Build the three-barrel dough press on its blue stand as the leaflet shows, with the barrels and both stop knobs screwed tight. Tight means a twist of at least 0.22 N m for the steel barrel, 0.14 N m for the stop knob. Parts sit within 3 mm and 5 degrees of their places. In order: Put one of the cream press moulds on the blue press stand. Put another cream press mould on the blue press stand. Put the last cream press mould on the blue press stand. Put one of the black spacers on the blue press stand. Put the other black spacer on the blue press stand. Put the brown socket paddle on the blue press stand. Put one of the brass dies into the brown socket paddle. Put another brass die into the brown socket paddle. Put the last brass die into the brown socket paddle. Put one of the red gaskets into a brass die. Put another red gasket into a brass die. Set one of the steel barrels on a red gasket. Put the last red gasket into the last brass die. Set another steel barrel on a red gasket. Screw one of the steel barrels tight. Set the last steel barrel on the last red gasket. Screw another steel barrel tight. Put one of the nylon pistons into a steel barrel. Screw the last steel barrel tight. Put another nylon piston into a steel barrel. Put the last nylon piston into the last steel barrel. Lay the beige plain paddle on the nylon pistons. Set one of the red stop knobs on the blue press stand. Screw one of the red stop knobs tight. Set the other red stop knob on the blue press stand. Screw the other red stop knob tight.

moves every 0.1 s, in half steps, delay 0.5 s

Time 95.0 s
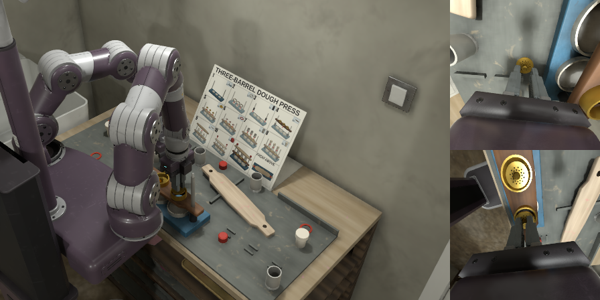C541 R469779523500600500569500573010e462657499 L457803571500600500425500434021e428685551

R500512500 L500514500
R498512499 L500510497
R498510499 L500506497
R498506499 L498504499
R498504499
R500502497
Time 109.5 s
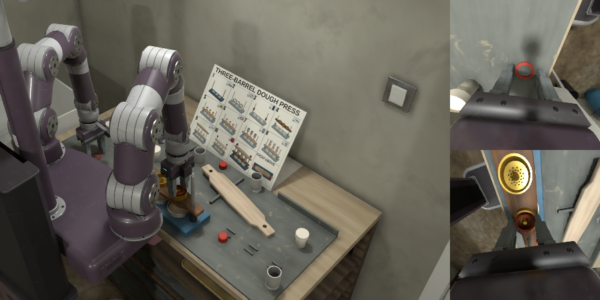C541 R469783523500600500569500573039e463660501 L389809592500600500431500427049e386685574

hold
hold
hold
hold
R500490497 L501492498
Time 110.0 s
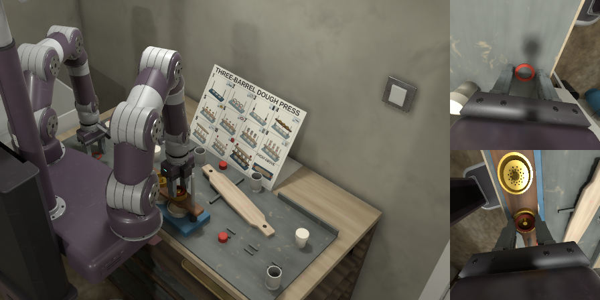C541 R469783523500600500569501573046e463660501 L390810592501600500431500428039e386685574

R500480497 L501486498
R500468500 L501476498
R505460507 L501466498
R519462524500498500500 L501456498
R534470543500494500500 L504448498
R548484564500492500500 L513446501
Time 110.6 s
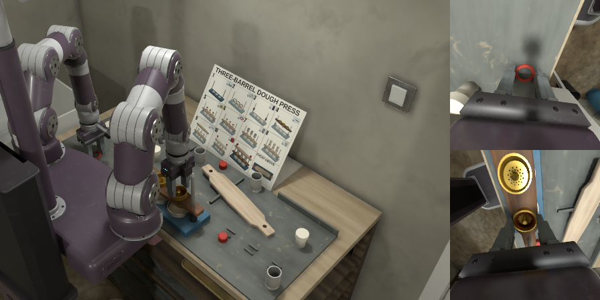C541 R469782523500600500569500573046e463659501 L390809592501600500431500428040e386685574

R556496573500490500500 L520446502
R556500560501486498500 L532452506
R555498538501482498500 L540458509
R550498501501474498500 L550462507
R545498473501466498504 L556466506
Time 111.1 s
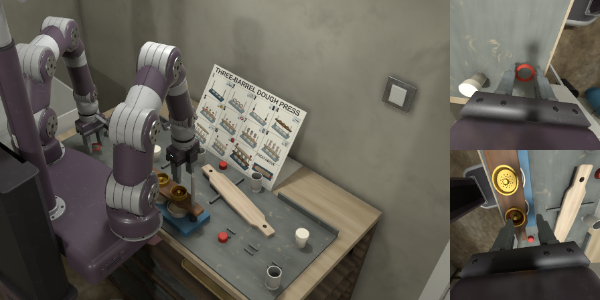C541 R476773533499600500566501575046e465656499 L391797592501600501431501428040e386674568

R543500458501464498500 L559468509
R544500456500464500500 L559468512
R544500456500464500500 L557470510
R543500458500464500500 L556470509500500500500
R543500458500464500500 L554474499
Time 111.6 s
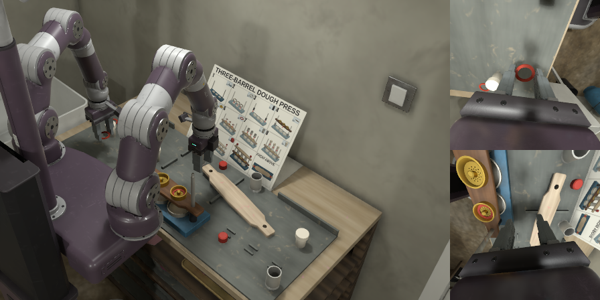C541 R490773540500600500548500587050e472660502 L403786595500600500431500428040e392667563

R542500455498464499503 L553478491
R542500455500464497500 L554484478
R543500458500462500500 L553488470
R543502458500462500496 L551492463
R543502458498464499500 L553496458
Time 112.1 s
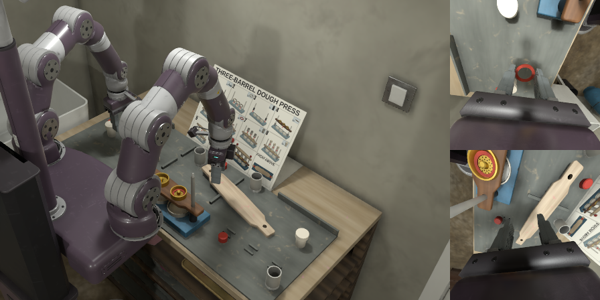C541 R502773529499600500516500599050e479659496 L418778597500600500431500428040e400665560

R543502458498464499500 L551498457
R541502456498464499500 L551496457
R534502450500464497500 L552496456498498499500
R527504442500464497500 L552496456
R523506438498464499500 L550496456
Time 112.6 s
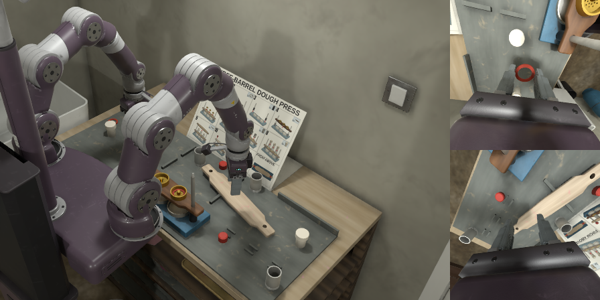C541 R514774517499600500481500598049e486659490 L433776589500600501431500428040e407664555

R520508438500464500500 L547496456
R520508438500462500500 L538498456
R519508436498462499500 L527498457
R517506438498464499500 L508500454
R517506438498464499500 L491500452
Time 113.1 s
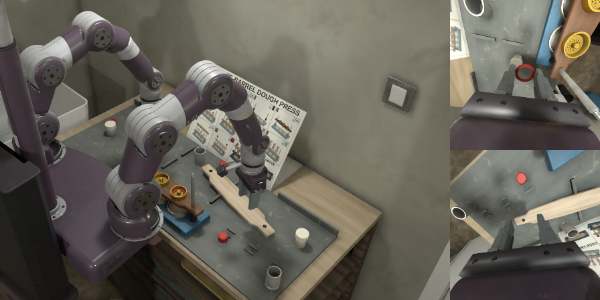C541 R524775503500600500449500586049e492659482 L448775578500600500431500427040e415664548

R517506438498464499500 L477502453
R516506439498466499500e510504485 L467504455e481492476
R515506444498468499500 L463504460
R516506448498468499500 L465506464
R515506452498470499500 L470506468
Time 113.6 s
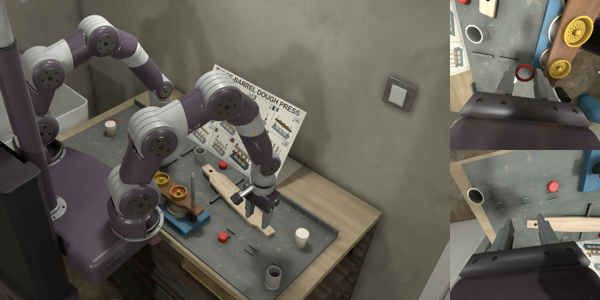C541 R529778488499600501425499566049e496660475 L454775567500600500431500427040e418663543

R513506455498474499500 L473508473
R512510460498478499500 L476510479
R512516465498482499500 L479510484
R509524471498486499500 L484510491
R510528477500488500500 L486512495
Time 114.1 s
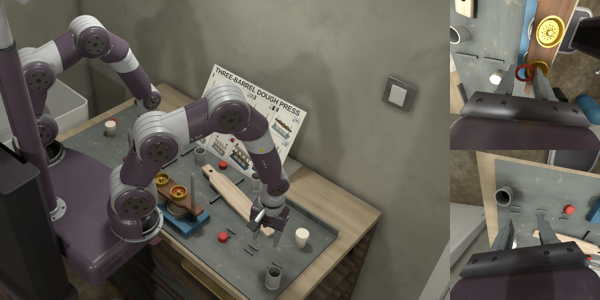C541 R534780472500600500408500539049e501661466 L446777555500600500431500427040e414660537

R506530481500490500500 L490510499
R507526483498494499500 L493506499
R505522486498496499500
R504516490498496499500
R501510493
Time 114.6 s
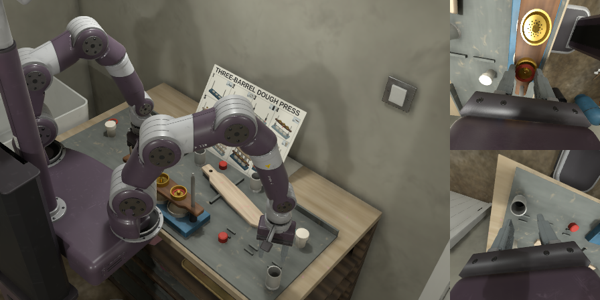C541 R538785463500600500402500521049e505665460 L441780551500600500431500427040e413660535

R500506494500498500500
hold
hold
hold
hold
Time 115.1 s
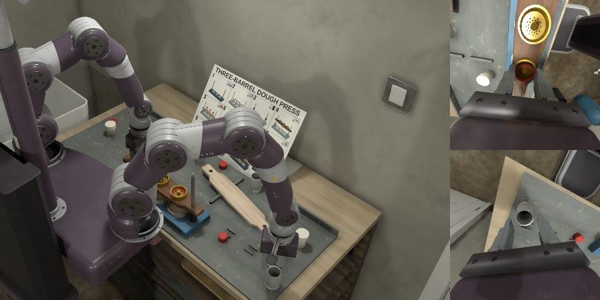C541 R540792459500600500401500516049e510671458 L440781551500600500431500427040e414661536

L497500500
R496498502 L496500502
R495498503 L495500503
hold
R497496500
hold
R498498499
R498500499 L497500497
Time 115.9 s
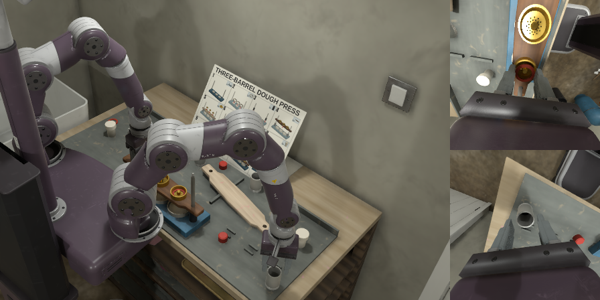C541 R540793459499600500401499515049e510672458 L440781551500600500431500427040e413661536

R497504500 L498502496
R497510500501500498500 L497504497
R498514499 L498504499
R497514497 L498502499
R496512499 L496502499
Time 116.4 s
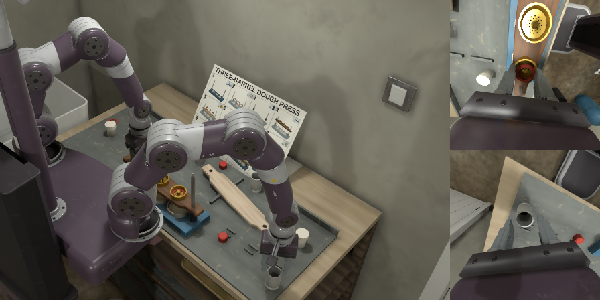C541 R540793459499600500401499515049e510672458 L440781551500600500431500427040e413661536

R497510500
R498508499
R498504499
R498502499
R497500500
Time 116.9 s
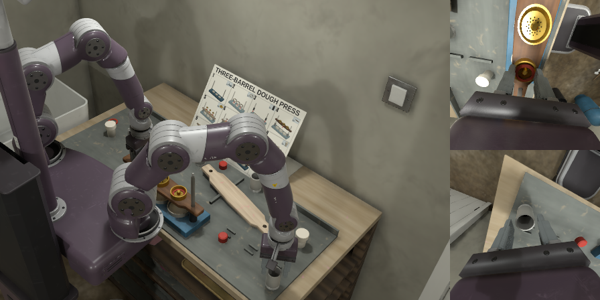C541 R540797459500600500401500515049e512675457 L440783551500600500431500427040e414662536

R497498500500500497487 L497498500500500500506
hold
R497496500500500500500
L498500499
hold
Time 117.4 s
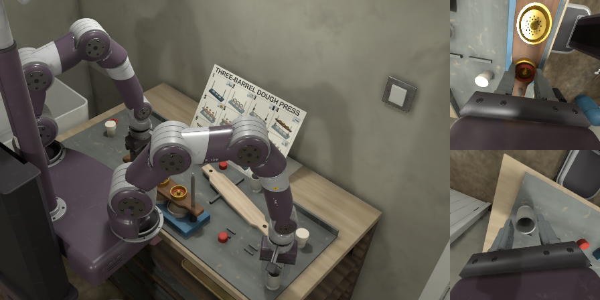C541 R540798458500600500401500515049e513677457 L440783551500600500431500427040e414662536

hold
hold
L497490500
L499480502
L505472507
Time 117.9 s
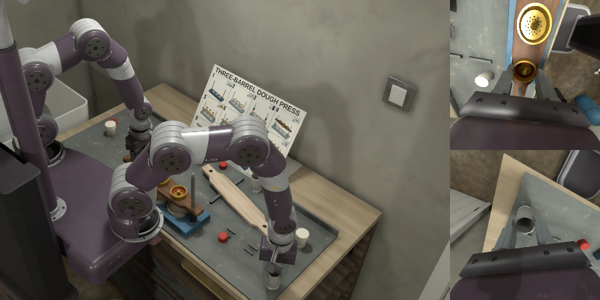C541 R540798459500600500401500515040e513677457 L440783551500600500431500427046e414662536

L515470516500500500505
L532478536
L547490555
L554496569
L549498575
L513500576
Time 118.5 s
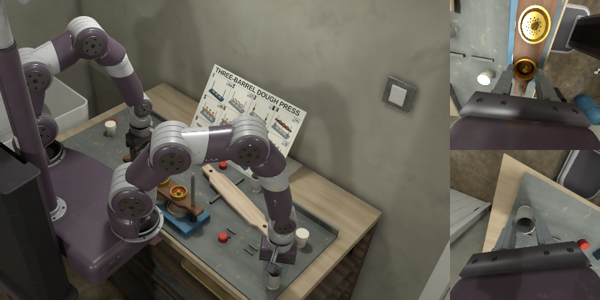C541 R540798458500600500401500515040e513677457 L441778552500600500431500427046e412659535

L477502575
L450502576501500498503
L437504575
L431504575503500500495
L430504577
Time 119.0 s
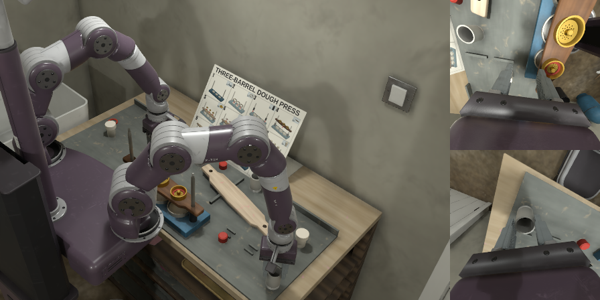C541 R540798459500600500401500515040e512677457 L453776567499600499431499427051e418664543

L430506577
L431506575
L431508575
L431512575502502501500
L434516578502506501500
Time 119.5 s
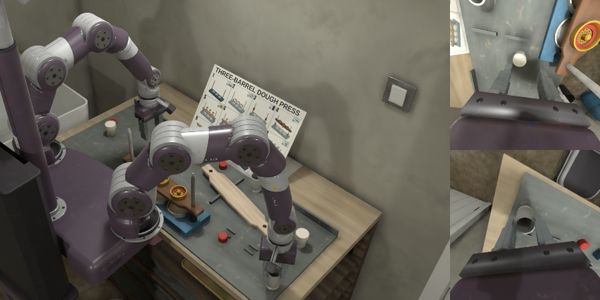C541 R540798459500600500401500515040e512677457 L441777587500600499431499427048e411666554

L437518578503506500500
L435520576503506500500
L437520575502506501500
L439520572502504501500
R498498499 L444520570503504500500
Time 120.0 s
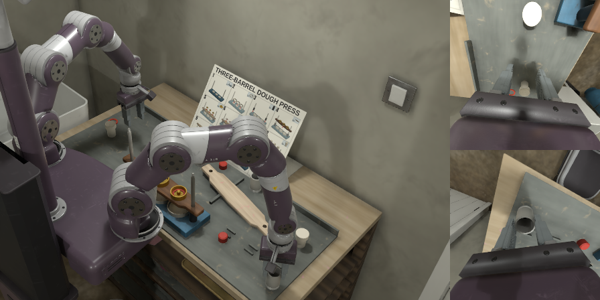C541 R540798459500600500401500515040e513677457 L423780608500600499431499428049e402671566

L447520563503504500500
L454524555502504501500
L467532540502504501500
L479542527
L487544515
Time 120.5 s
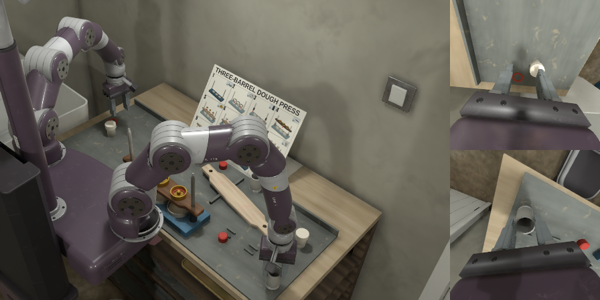C541 R540798459500600500401500515040e513677457 L407785628500600499427499431049e393682579

L493544508
L496540505
L497536503
L499528502
L499522502
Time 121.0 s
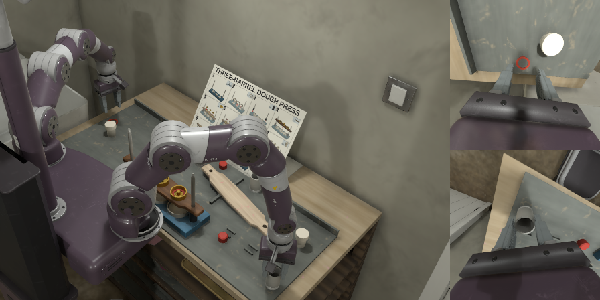C541 R540798459500600500401500515040e513677457 L397793641500600499425499434049e388695587

L498514499
L498508499
hold
hold
hold
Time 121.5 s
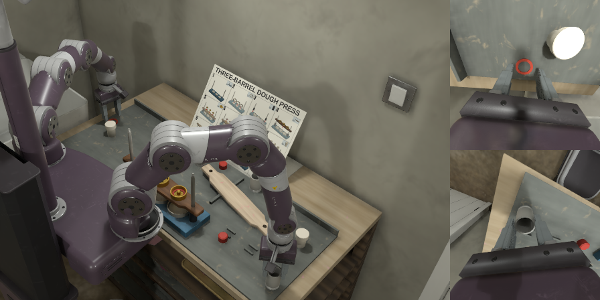C541 R540798459500600500401500515040e513677457 L396805643500600500425500434049e387706589

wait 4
L500500497
L500502497
L498506499
L498508499
L498510499
L500508500
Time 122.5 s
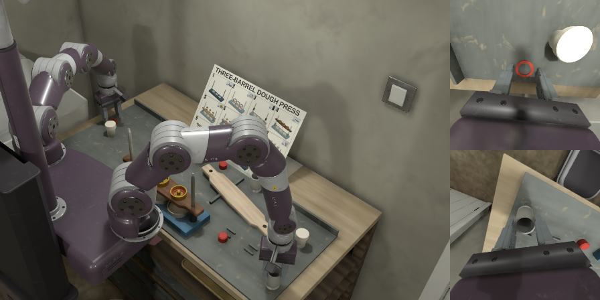C541 R540798459500600500401500515040e513677457 L396807643500600500425500434049e387707589

L500506500
L498504499501500498500
L498502499
L498500499
hold
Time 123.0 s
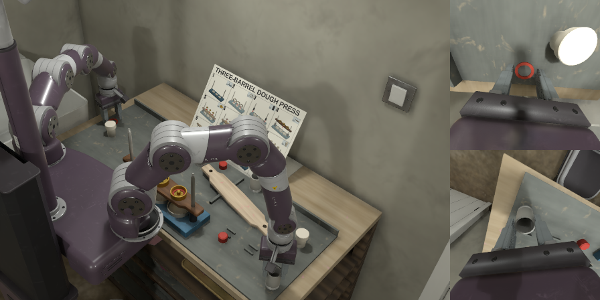C541 R540798459500600500401500515040e513677457 L396809643500600500425500434049e388709589

L498498499498500499488
hold
L498498499500500500500
hold
hold
